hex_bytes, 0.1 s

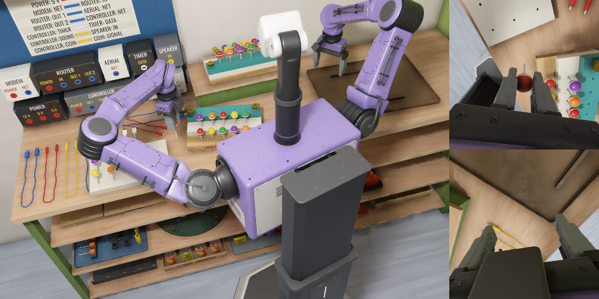R 298 988 1313, 0 100 0, 80 0 -60, 94. L -267 984 1059, -1 100 -1, 34 1 94, 24. Base. Camera 1159, -7 73 68, 100 9 0

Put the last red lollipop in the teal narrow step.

80080080080080080000072A9217E1800800800CDA800800800
